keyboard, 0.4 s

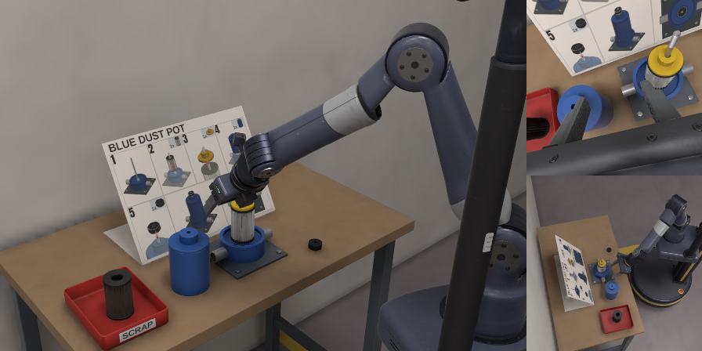R -73 671 1207, -38 76 53, 80 -1 59, 68. Camera 866, 1 45 89, 100 -2 0

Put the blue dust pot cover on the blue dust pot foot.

> a39 f10 s51 q6
